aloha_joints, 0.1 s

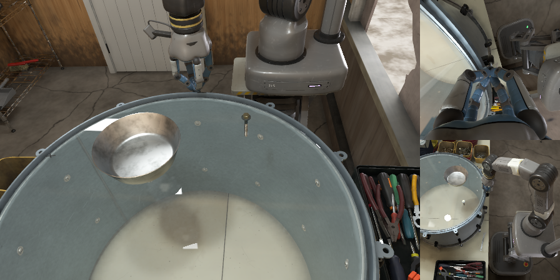R joints 36 12 106 0 62 -152, 303 -202 374, 0 0 -100, -45 89 0, 4, tips 0 -8 123, 9 0 124, 0 9 123, -9 0 124. Torso joints 330. Camera 822 -83 751, -68 -13 -72, -11 99 -8
[0.622, 0.218, 1.844, -0.001, 1.078, -2.661, 0.03, 0.000, -0.008, 0.123, 0.009, 0.000, 0.124, 0.000, 0.009, 0.123, -0.009, 0.000, 0.124, 0.330]

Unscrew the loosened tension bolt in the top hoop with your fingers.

[0.623, 0.217, 1.841, -0.002, 1.083, -2.220, 0.03, 0.000, -0.008, 0.123, 0.007, 0.000, 0.123, 0.000, 0.009, 0.123, -0.009, 0.000, 0.124, 0.330]
